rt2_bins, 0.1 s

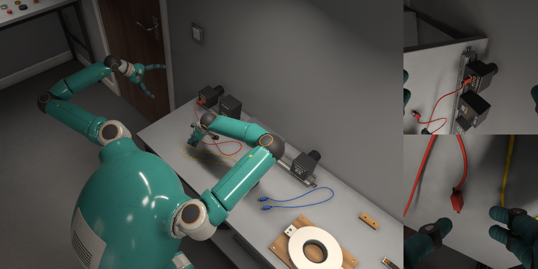R 416 152 60, 11 50 -86, -87 -37 -33, 39, tips 0 -29 145, 12 28 147, -12 27 147. L 437 441 192, 72 -25 -65, 69 13 71, 126, tips 0 75 145, 12 -74 147, -12 -74 147. Base. Camera -222 -583 1165, 45 49 -75, 73 -68 0

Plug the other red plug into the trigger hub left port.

0 128 128 128 128 128 128 177 128 128 128 128 128 128 128 128 128 128 128 128 128 128 128 0 128 128 128 128 128 128 128 128 128 128 128 128
